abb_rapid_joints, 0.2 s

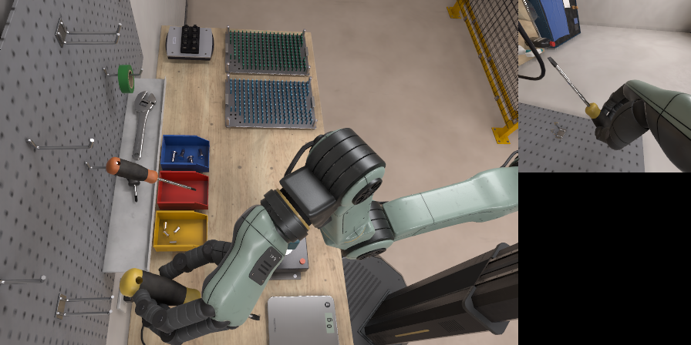R joints -58 79 84 20 -96 -73, 436 680 796, 66 54 -52, -60 80 7, 25, tips 20 38 147, 27 82 150, 5 83 150, -16 78 146. Torso joints 833. Camera 325 700 1293, 25 -39 -89, -73 -68 10
MoveAbsJ [-58.2,78.8,84.3,19.7,-95.7,-72.7], vmax, fine, tool0;
g_MoveTo 25.3;
Set_thumb [20.5,38.2,147.0];
Set_index [26.7,82.2,149.8];
Set_middle [5.2,83.0,149.9];
Set_ring [-16.1,77.8,145.5];
Set_torso [833.2];

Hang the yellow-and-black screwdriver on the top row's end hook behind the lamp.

MoveAbsJ [-56.3,86.6,73.0,24.3,-93.3,-77.9], vmax, fine, tool0;
g_MoveTo 10.8;
Set_thumb [24.1,68.4,134.9];
Set_index [26.3,60.0,142.2];
Set_middle [5.9,72.2,146.3];
Set_ring [-16.1,78.3,145.6];
